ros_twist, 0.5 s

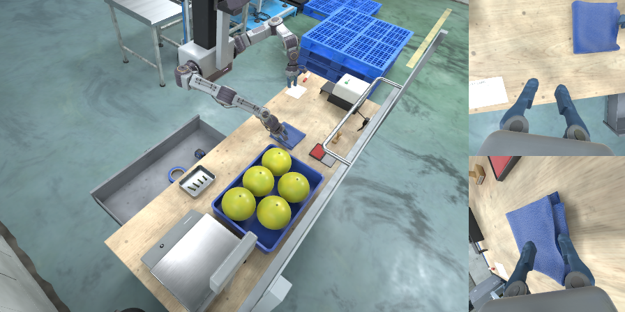R 567 20 958, 32 50 -81, -4 -85 -53, 36. L 426 294 1097, 33 -12 -94, -35 -94 0, 27. Base. Camera 928 -1012 2069, -34 52 -79, 78 62 7

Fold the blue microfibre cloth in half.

right_twist: {linear: {x: 0.016, y: 0.010, z: -0.032}, angular: {x: 0.00, y: -0.01, z: 0.00}}
right_gripper: {position: 0.036}
left_twist: {linear: {x: 0.000, y: 0.000, z: 0.000}, angular: {x: 0.00, y: 0.00, z: 0.00}}
left_gripper: {position: 0.027}
cmd_vel: {linear: {x: 0.000, y: 0.000}, angular: {z: 0.000}}
